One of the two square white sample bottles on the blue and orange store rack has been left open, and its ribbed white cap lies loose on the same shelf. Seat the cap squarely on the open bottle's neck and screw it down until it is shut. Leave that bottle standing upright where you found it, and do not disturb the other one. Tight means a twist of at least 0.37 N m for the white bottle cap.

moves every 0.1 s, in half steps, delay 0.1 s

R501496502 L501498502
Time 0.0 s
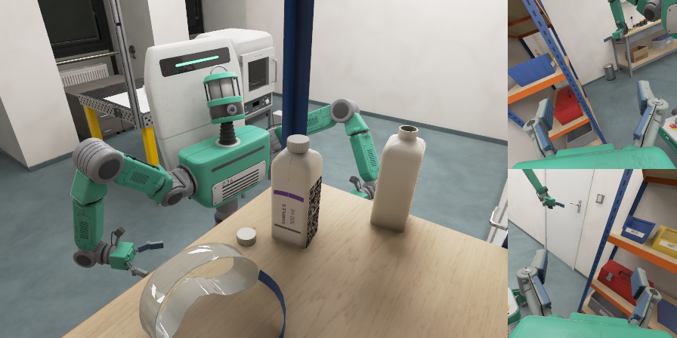C529 R420694449599507491492495400116e392609457 L572694508420507441442512580116e590626590

B502500495
B508500483
R499498502 L499496502 B515499467
L500498500 B522498452
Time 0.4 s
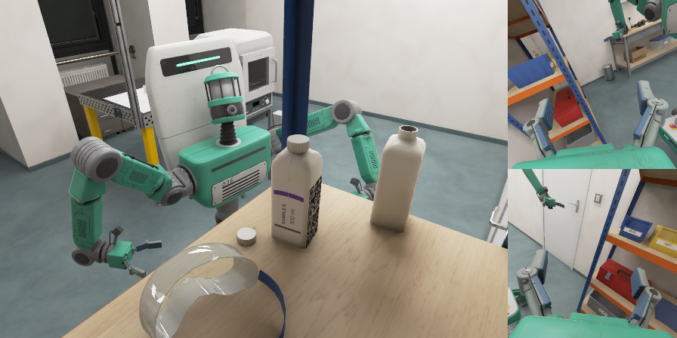C529 R417694449599507488488495401116e390609458 L571694503418507443444512582116e591626586

B527498440
B530498434
B531498431
B530498434
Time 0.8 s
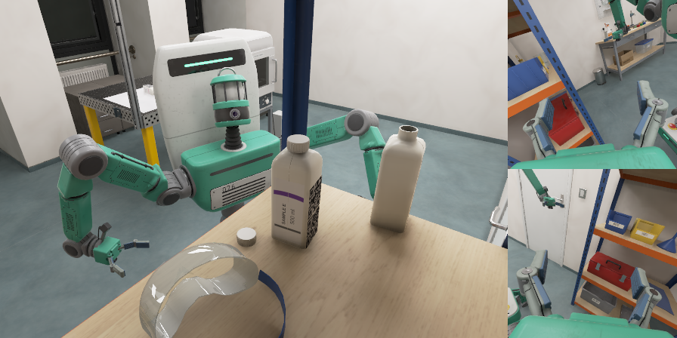C529 R403694450595507470471495405116e379609463 L564694475409507459460512591116e598626556

B527498440
B521498452
B514499467
B507500484
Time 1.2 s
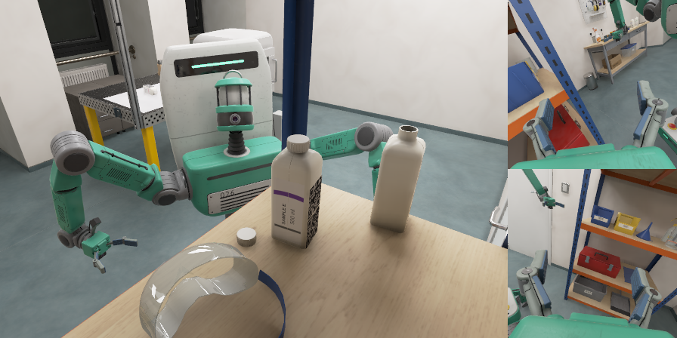C529 R390694453589507455456495410116e368609471 L554694452404507475476512596116e600626524

hold
hold
hold
hold
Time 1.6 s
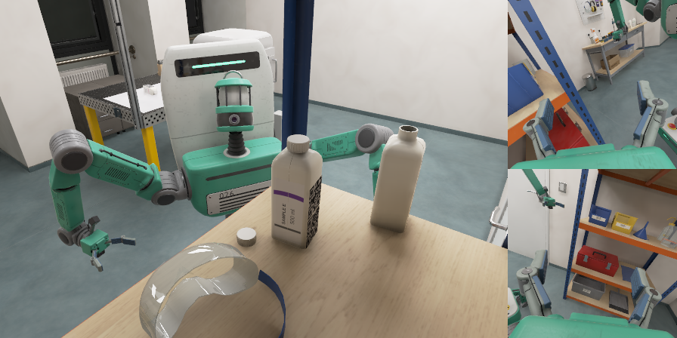C529 R389694454588507454454495411116e367609472 L553694450403507476477512597116e600626519

hold
hold
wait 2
R501494502 L501494502
R501486502e499490498 L501486504e499492496
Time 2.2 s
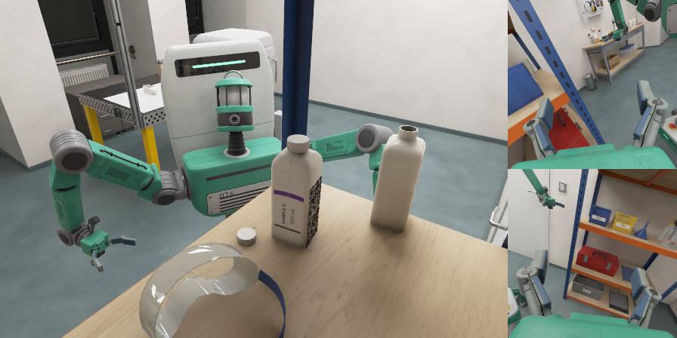C529 R389694453589507454454495411116e367609472 L553694450403507476477512597116e600626519

R501476504e499478498 L501476504e499482496
R501466504e499470498 L501468504e499472496
R501460504e499464498 L501460502e499466496
R501452502e502456499 L501452502e499460498
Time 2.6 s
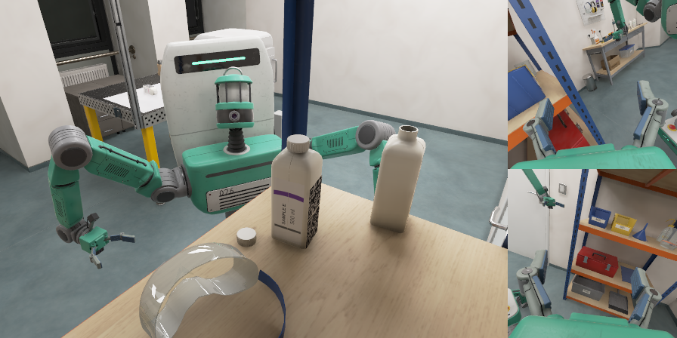C529 R389690453589507454454495411116e367605472 L553690450403507476477512597116e600622519

R501444504e507450502 L501444504e499454502
R501446504e507452502 L501448504e498456501
R503452503e502458499 L501454504e499460498
R502456501e499460498 L501458502e499462496
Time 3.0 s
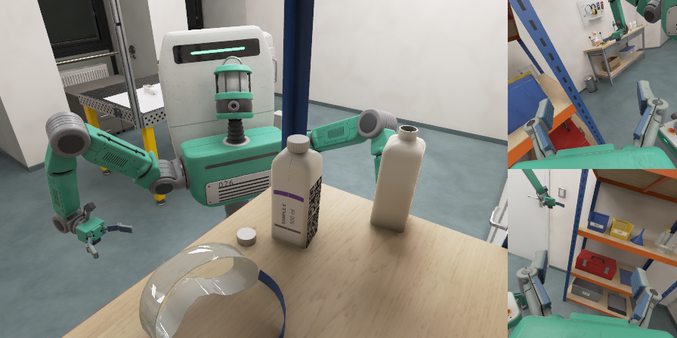C529 R389679454589507454454495411116e368595473 L553679450403507476477512597116e600612520

R501456502e499460498 L501456502e499462496
R499454502e502460499 L501454504e499462496
R501456504e500460500 L501456504e499462498
R501458504e499462498 L503458503e501464496
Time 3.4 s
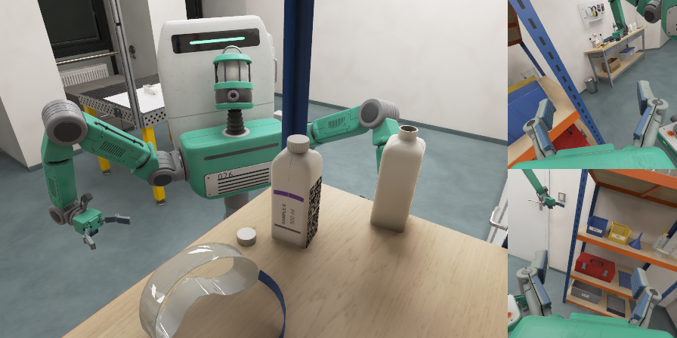C529 R389670453589507454454495411116e368586473 L552670450403507476477512597116e600603520

R501458504e497462497 L501460502e501464496
R501456502e499460498 L501456502e499462496
R502456501e499460498 L501456504e499462496
R501454504e502458499 L501456504e499460496
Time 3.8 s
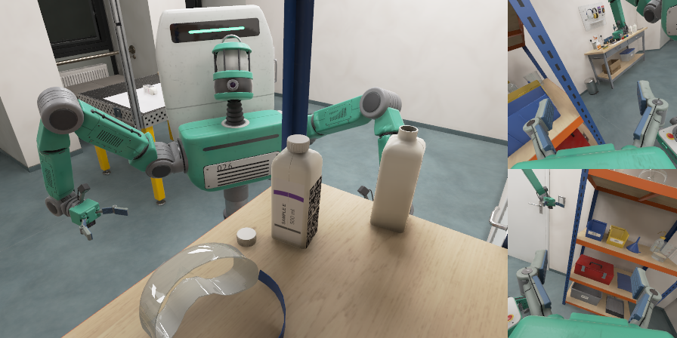C529 R389662453589507454454495411116e368577472 L552661450403507476477512597116e600594520

R501456504e499460498 L501458504e499462496
R501454504e500460500 L501456504e499462496
R501456504e499460498 L501456504e499462496
R501456504e499460498 L501456502e499462496
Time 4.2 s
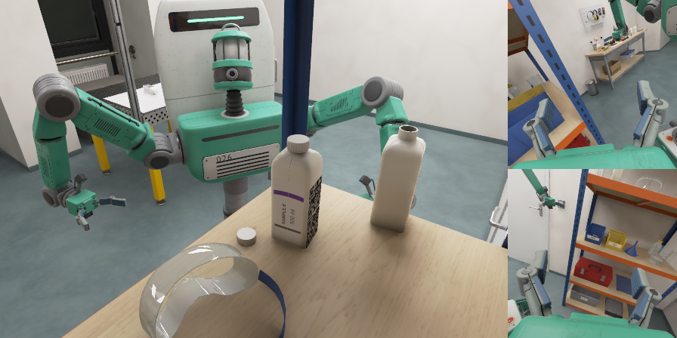C529 R389651453589507454454495411116e368566473 L553651450403507476477512597116e600583520

R501456504e499460498 L501458502e499462496
R501454502e502458499 L501454504e499462498
R501456502e501460498 L501456504e499462498
R501456504e499460498 L501456504e499462496
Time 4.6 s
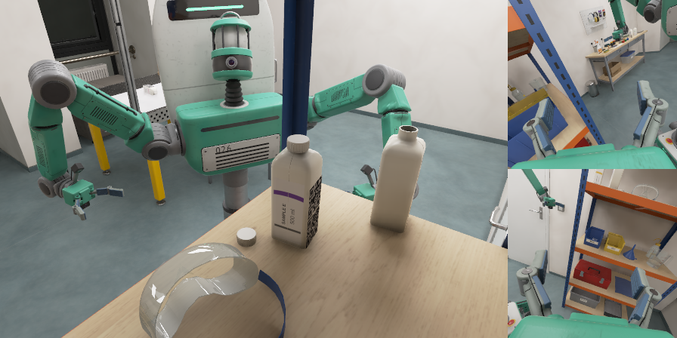C529 R389644453589507454454495411116e368559473 L552643450403507476477512597116e600576520

R501456504e499460498 L501456504e499462496
R501458504e499460498 L501458504e499462496
R503458503e499462498 L501460504e499464496
R503460503e497464497 L501462502e500466494
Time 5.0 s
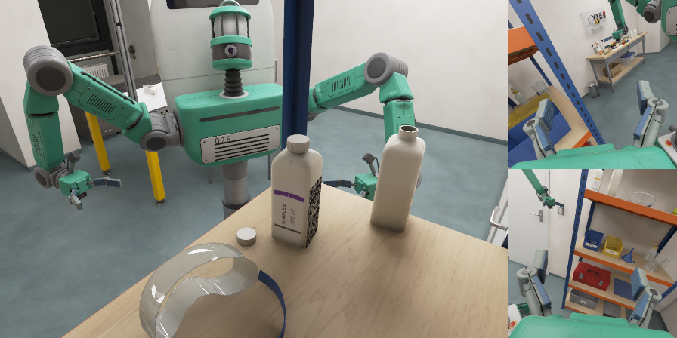C529 R389635453589507454454495411116e368551473 L553635450403507476477512597116e600568520

R501468504e490470495 L502468501e502470491
R501478504e493480496 L503478503e500480492
R501488502 L501488504
hold
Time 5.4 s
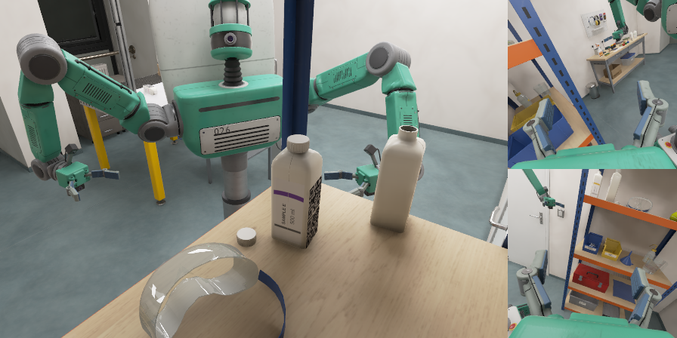C529 R389629453589507454454495411116e366544472 L553629450403507476477512597116e600561519

hold
hold
hold
R508504493501500502480 L500494500498498501489
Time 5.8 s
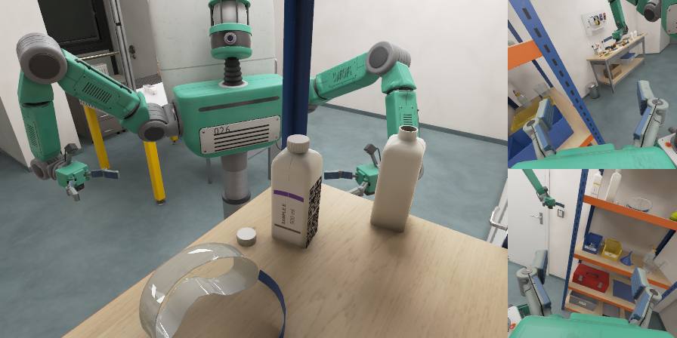C529 R389629453589507454454495411116e367544472 L553628450403507476477512597116e600561519

R515512479501502502460 L501494496499494502477
R525522464501502504500 L500492492497490503500
R532528453502502506460 L499490488497488503468
R543534440504504507460 L499486484497484503500
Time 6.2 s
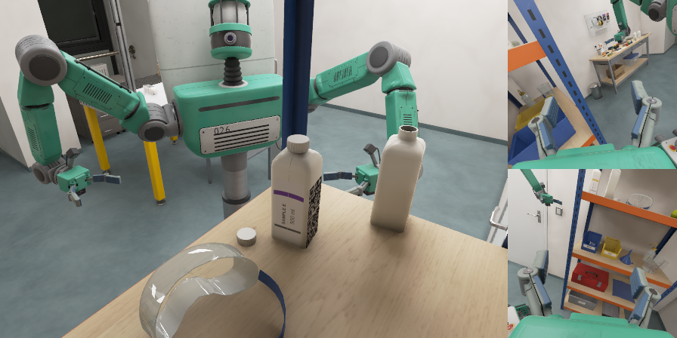C529 R392632448588509454454495411107e367545470 L552628448404506472473513595095e601561520

R553536430505506509472 L501486481495482506500
R560532426507508510500e528506469 L500484479495480506500
R564528427510510512500e540502467 L498484480495480506500
R568520428512510511500e548494471 L500482479497480505500
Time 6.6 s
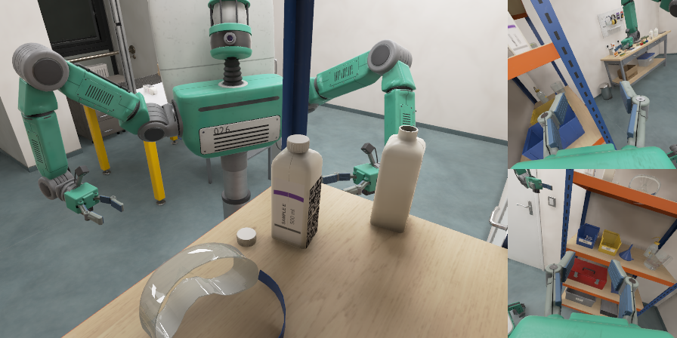C529 R402640433586515451451496413056e369548465 L552625444408502460461514591082e602560522

R572514431514512511500e553490476 L501482481497480505500
R574506432516512512500e566482483 L501478481497480503500
R577498436516512512500e574476489 L501478481497480503500
R580486437517514510500e582468497 L500476479497480505500
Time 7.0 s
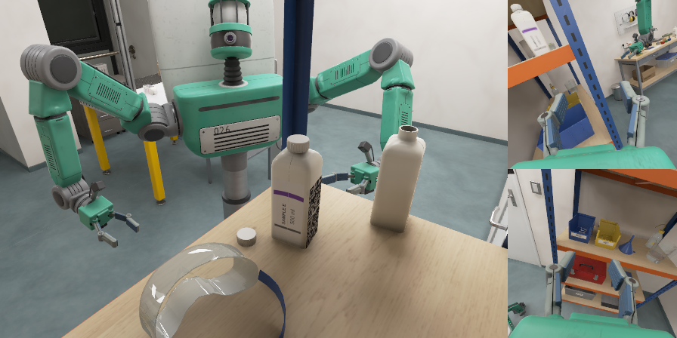C529 R417644417581526447445500416056e380546460 L551622438415498447447515584082e603559524

R581476441517514510500 L502478479497480505500
R582466445517512510500 L502476479499480502500
R582456451517512508500 L502474479499480504500
R577446457517512508500 L502472479499480504500
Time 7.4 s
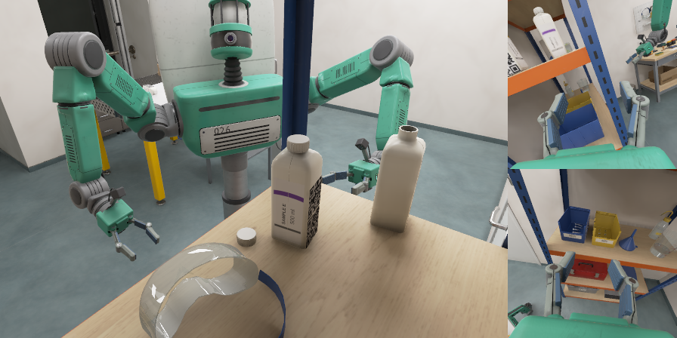C529 R434641404574538445438507422056e397539461 L551618433424495435435514575082e604558526

R574440460516510506500e574464541 L503470476501480502500
R572430460514506506500 L503466476501480502500
R569428465512504507500 L505468474501480504500
R564422469510502505500 L504464472503480503500
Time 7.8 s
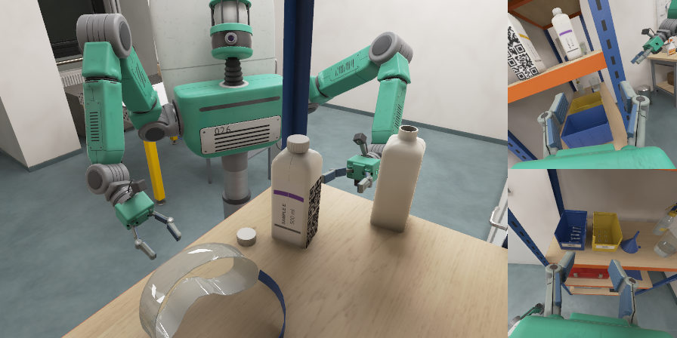C529 R451629394568548445432513428056e412531470 L552612427434493425425512565082e603556527

R561420472508500506500 L506462471503480503500e479478498
R557416473506496507500e537486527 L506458469505480503500
R554414472504492507500e548492521 L507456467505480503500
R552414470504490507500e558500514 L511454466505480503500
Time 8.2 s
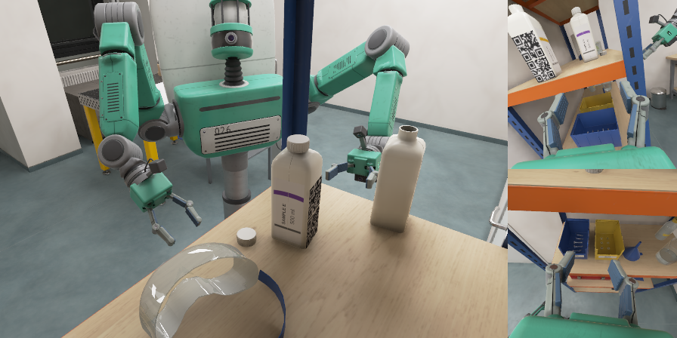C529 R466610386566556450432515428056e421525480 L554603419448494415415508552082e598550528

R552418470503488510500e564508504 L513454467507482502500
R548430471501486510500e558516493 L512456471507486502500
R540442474501484510500 L508464477507490502500
R531458476501486510500 L507472481504494501500
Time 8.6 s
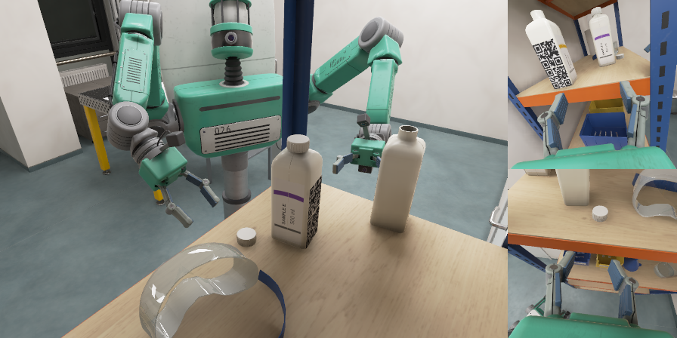C529 R475596380566561456438512423056e431526481 L556595413457497410410505543082e594546528

R523468481498490509500 L504476486502496501500
R515480487499494504500 L502484493502496499500
R508486493499496502500 L499490498
hold
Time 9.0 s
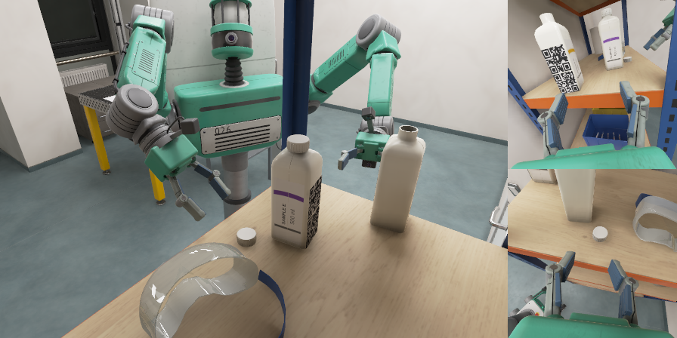C529 R481589375565566462444508418056e437530478 L557591409460499408408503540082e592544529

L499496502
hold
hold
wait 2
R497494503 L495494506
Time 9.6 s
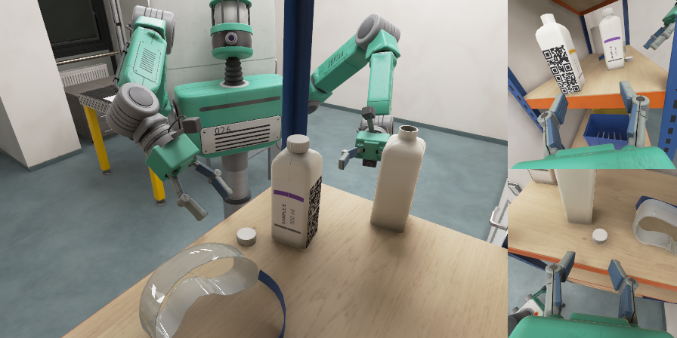C529 R482589375565566462444507417056e437530478 L558591409461500408408503539082e591544529

R497494505
R497494505
hold
hold
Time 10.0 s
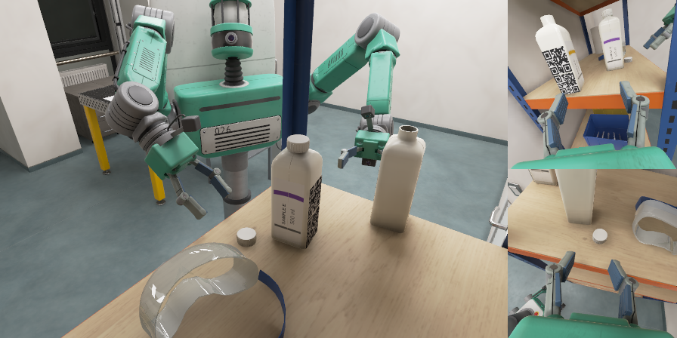C529 R481588375565566462444507417056e437530478 L557591409461500408408503539082e591543529

R503496497501496502500 L498484494505496503500
R508494491500490506500 L498470486512492505500
R510494485500486508500 L499450475516492506500
R513494482501484510500 L507438467517494510500
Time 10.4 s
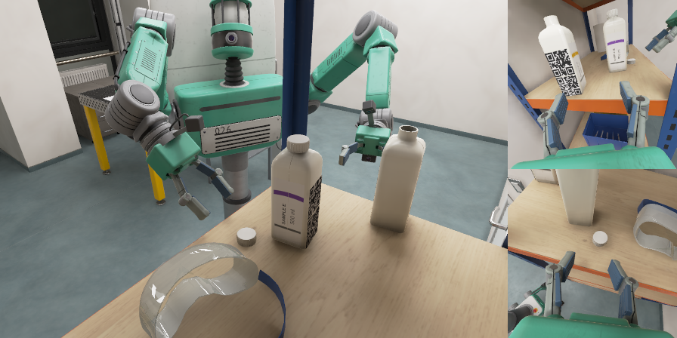C529 R483587373565568466449506414056e438532475 L557585406464505407407498536082e589541530

R517492478501482510500 L519432459510500512500
R519490478499482511500 L535436456500506513500e566562483
R520492477499482511500 L546446457493510506500e554566472
R522492481499484511500 L545460460489512497500e514544463
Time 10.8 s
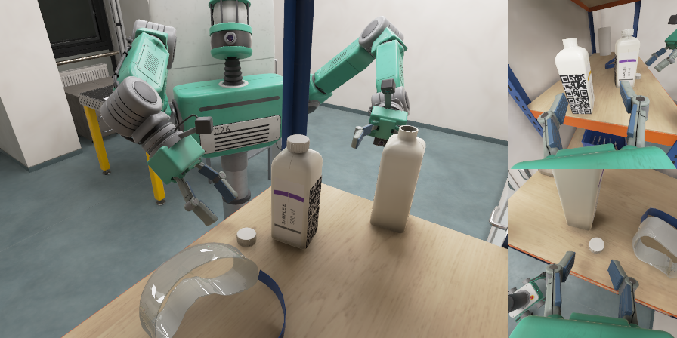C529 R487586367563574475461502408056e440539466 L563572396461505408408490538082e598549528

R515492487500486508500 L528474469491512490500e482520461
R506492492500490506500 L509482481495510489500
R499494496499494502500 L497488490499506490500
R499494498498496501500 L494492495500504492500
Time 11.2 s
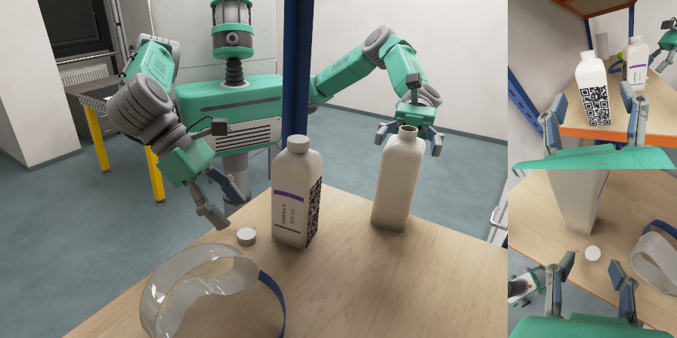C529 R490586365560577480468500405056e441544461 L568569390455504411411497545082e595551524

hold
hold
R499498504500500500500
hold
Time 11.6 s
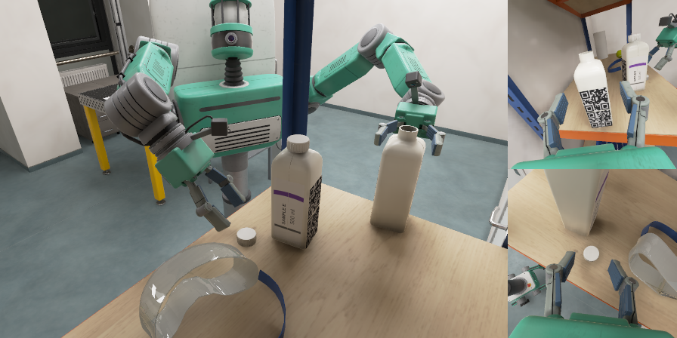C529 R490585364561577480469500405056e441545460 L568568389454505411411500546082e592550522

hold
hold
R506506500 L492498486500502500500
R516516497 L484500467500504500500
R523528493 L473502452
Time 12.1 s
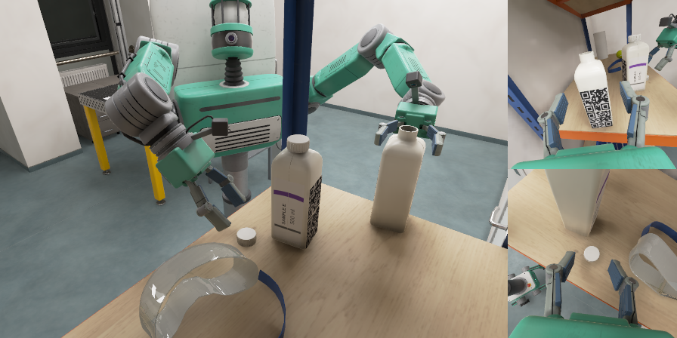C529 R490586364561577480469500405056e441545459 L567568388454505412411500546082e591551521

R525532493 L469504444500502500500
R522528496 L469500451
R516522499 L475498464
R511512503 L484496480
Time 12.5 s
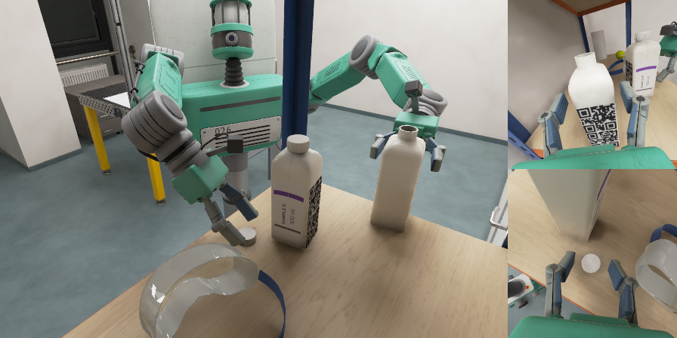C529 R496593362560577480469500405056e444549457 L562569377451506413413499549082e582556510

R507506504 L489498491
L496496499
L499498502
hold
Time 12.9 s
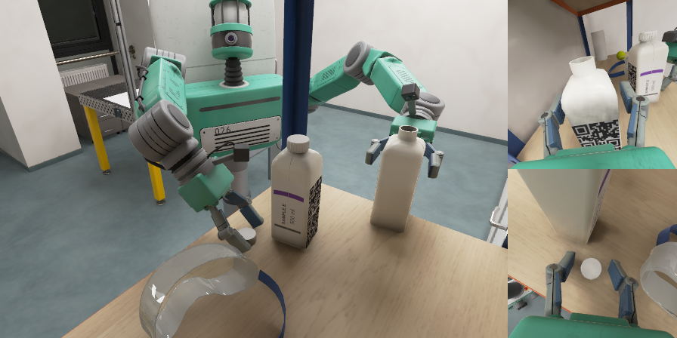C529 R498595362561577480469500405056e445550456 L559569373452505413412500548082e579559506

R499496504500500500460 L499498504500500500460
R499498504500500500460 L500498506500500500460
R499498504500500500460 L500498506498500501460
hold
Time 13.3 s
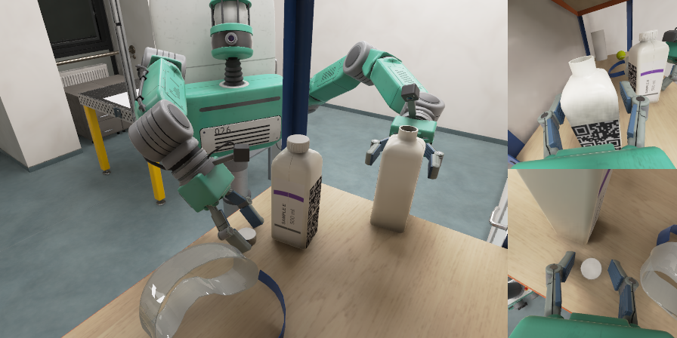C529 R498595362561577480469500405050e445550456 L559569373452505413412500548082e579559506

R499496504500500500460 L499498504500500500500
L499496504500500500460
L499496504500500500490
L500498506500500500490
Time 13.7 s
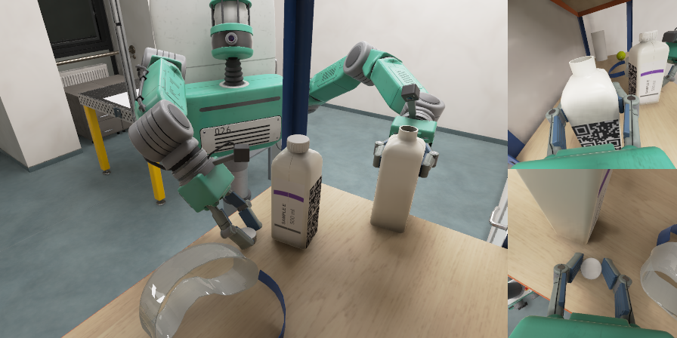C529 R498595362561577481469500405031e445550456 L559569372452505413412500548056e579559506

L500498506500500500490
hold
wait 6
R500498506 L500498506
hold
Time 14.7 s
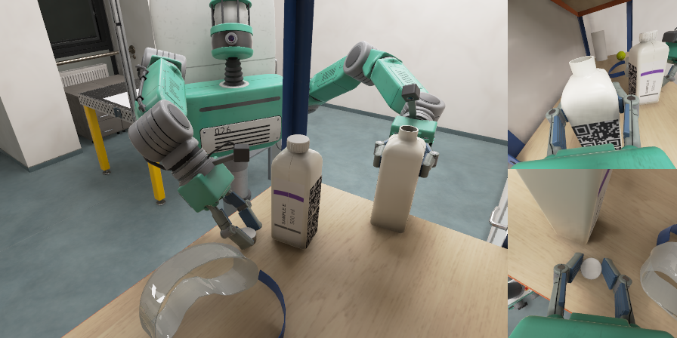C529 R498595362561577481469500405031e445550456 L559569373452505413412500548056e579559506

hold
hold
R497488505 L502486508
R492478507 L502472514
R486468510 L497462532
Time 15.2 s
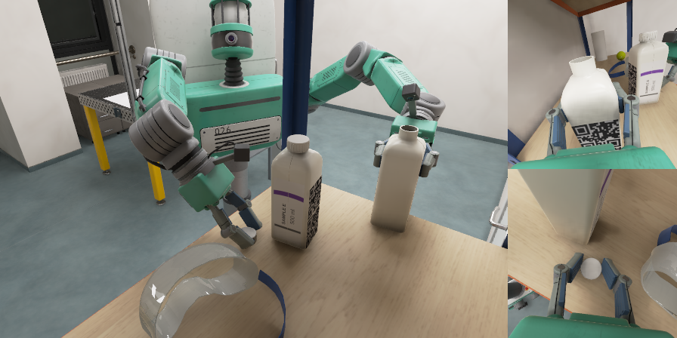C529 R498595362561577481469500405031e445550457 L560569373452505413412499548056e579558506

R483464513500498500500 L492462550
R481460522500496500500 L486466579500504500500
R479462529498492501500 L480478602500506500500
R477464536500490500500 L477488613500510500500e548458580
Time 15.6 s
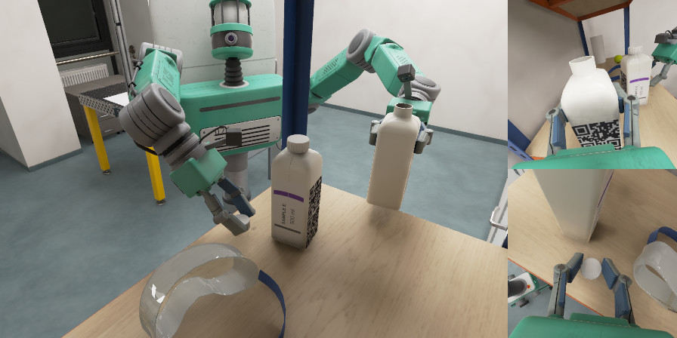C529 R494588364561577481471500404031e443547458 L558562382451505413413500549056e583550515

R477464536500490500500 L473498614500512500500e545470576
R477466534500492500500 L468506611500512500500
R477470534500490500500 L463514607500514500500
R475468535500490500500e492490509 L457520602500516500500
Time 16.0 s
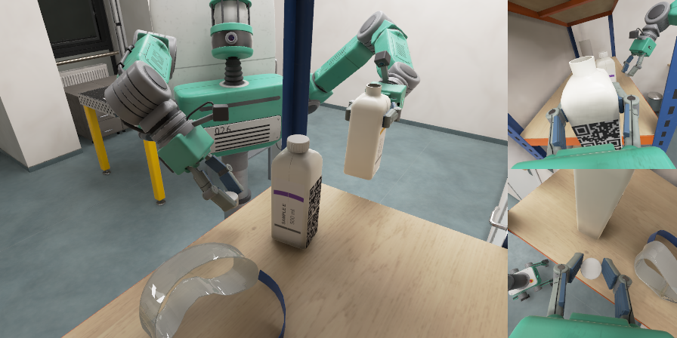C529 R489580371562577486478500403031e438540464 L552562408445505417417500555056e598543538

R474468533500490500500e492490509 L448524599502516499500
R474468533500490500500 L438528593501516498500
R472468533501490502500 L429528585499516498500
R472468533502488499500 L419532574500516500500e512510507
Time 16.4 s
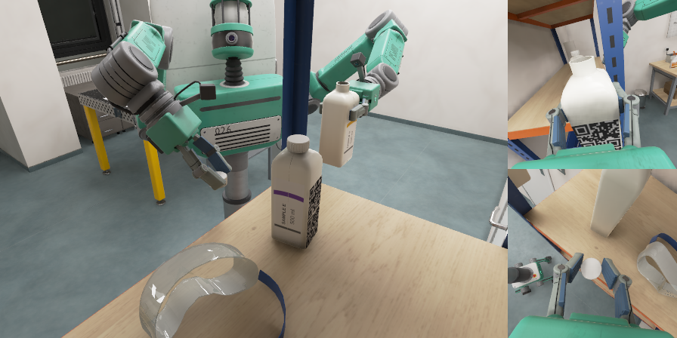C529 R485575377563577489484499401031e436536468 L542566427437505422422500563056e604544547

R472468531502488499500 L409530560500518500500e495498489
R469468530500488500500 L396526543500518500500e475488470
R469468530500488500500 L388522524500514500500
R469468530500488500500 L385516505500512500500
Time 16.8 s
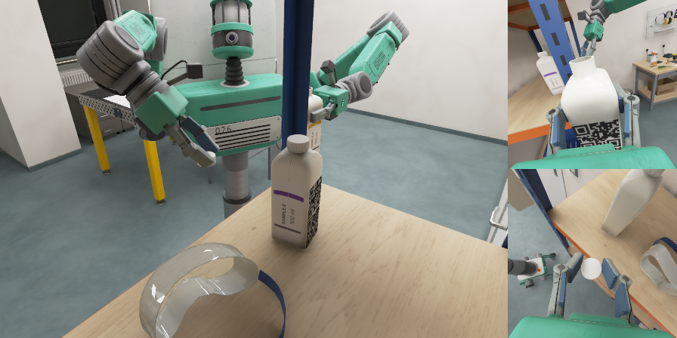C529 R479568384563577495493500400031e432532471 L525573440429505430430500572056e604543547

R469468530500488500500 L385506486500510500500
R469468530502486499500 L392500465500508500500
R469468530502486499500 L399494453500506500500
R469466528500486500500 L408492443500504500500
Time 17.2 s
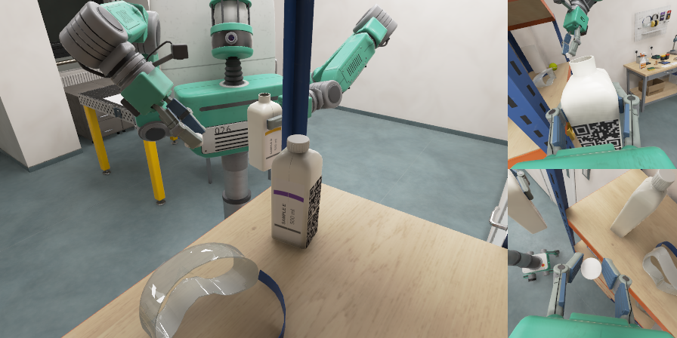C529 R473561391564577502503500400031e427529474 L498575435423505436436500577056e585538530

R471466529500484500500 L413488438
R475470528500484500500 L420486432
R476472526501486502500 L424488426
R479478521500488500500 L428490423
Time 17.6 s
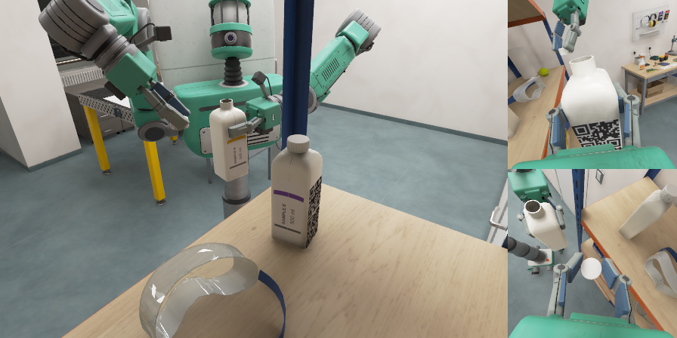C529 R467555395563577508513500401031e423528475 L481574423422506438438500578056e573540519

R484482517500490500500 L432494424
R488488516500492500500 L442498431498496501500
R490492515500492500500 L452500441499494502500
R493496512500494500500 L465500458
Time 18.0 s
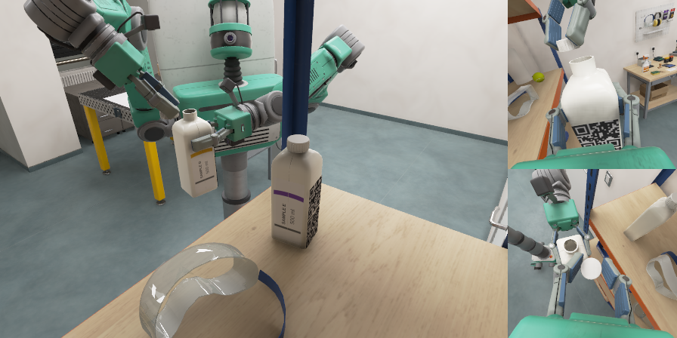C529 R463552398562577513520500402031e421528475 L465574406422506438437500578056e559550506

R497498511500496500500 L475502470500496500500
R500500508 L488502481
R502500508501498502500 L495500491
L500498500
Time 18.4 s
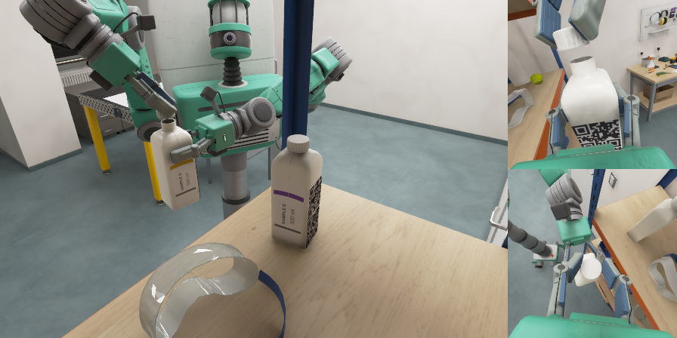C529 R461553399562577515523500403031e420528475 L458575398424506436436500577056e551557500

R502498506
hold
hold
hold
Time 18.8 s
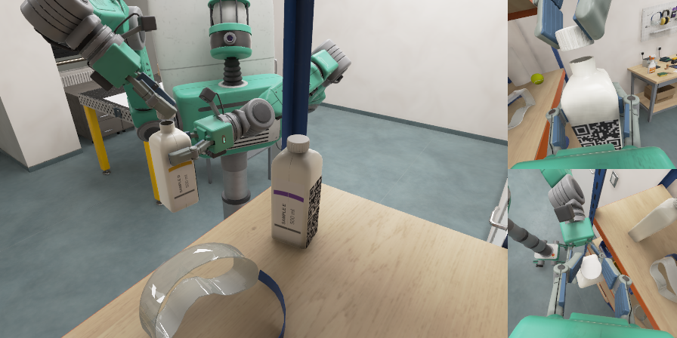C529 R461553399561577515524500403031e420528475 L458575397424505436436500577056e551557499

hold
R504496505 L502498508
L505498509
R504496505
hold
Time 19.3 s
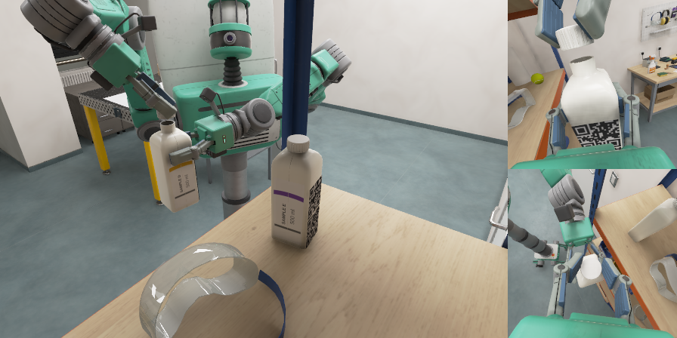C529 R461553399561577515524500403031e420528475 L458575397424505436436500576056e551557499

hold
hold
R501502504
R502506506
R502506506
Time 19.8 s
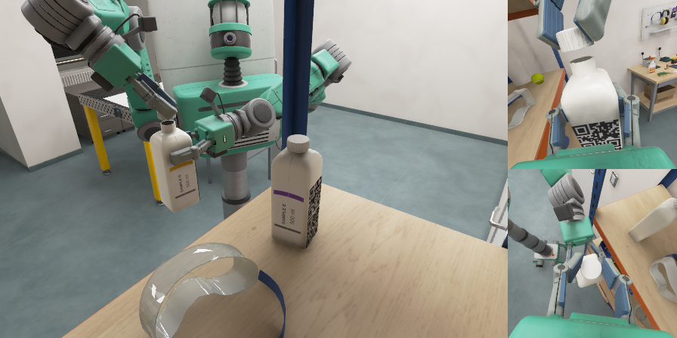C529 R461553399561577515524500403031e420528475 L458575398424505436436500576056e551557500

R502504506
R502502506
hold
hold
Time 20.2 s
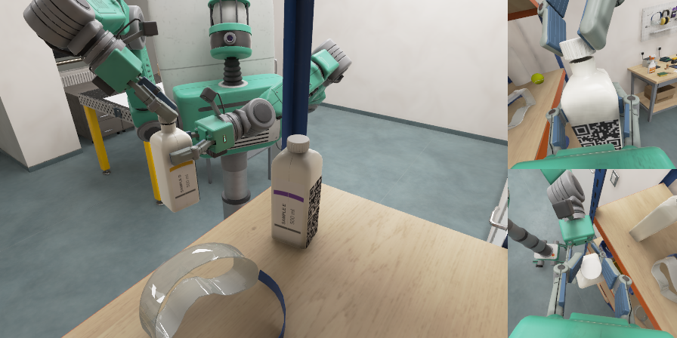C529 R461555400561577515524500403031e420527476 L458575398424505436436500576056e551557499

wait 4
R501498504
hold
R501500504
R503500503
R503502503
hold
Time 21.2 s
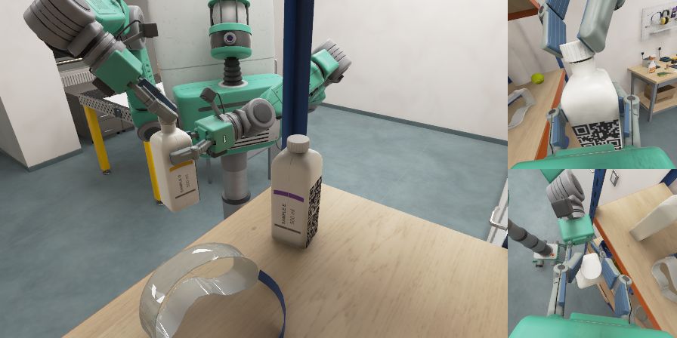C529 R461556399561577515524500403031e420527476 L458575398424505436436500576056e551557499

R502502506
hold
R502502506
R502502506
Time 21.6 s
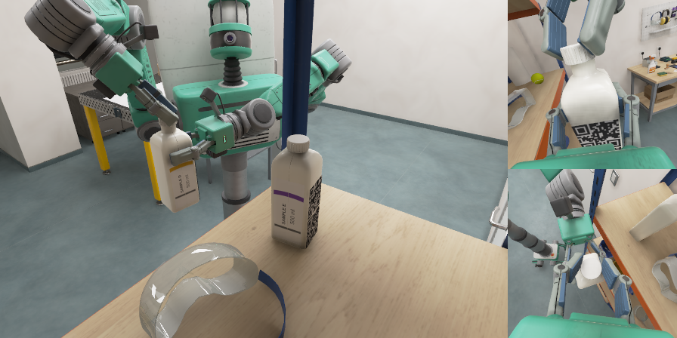C529 R461556399561577515524500403031e420527476 L458575398424505436436500577056e551557499

R502504506
R502508506
R502508506
R501502504
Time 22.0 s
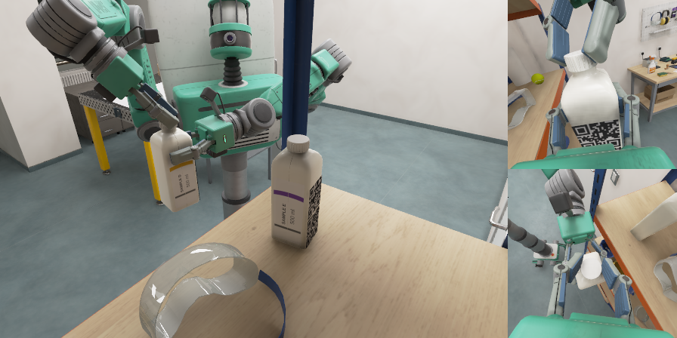C529 R461558399562577515524500403031e420527476 L458575398424505436436500576056e551557500

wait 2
R502498506500500500516
hold
R502498506
hold
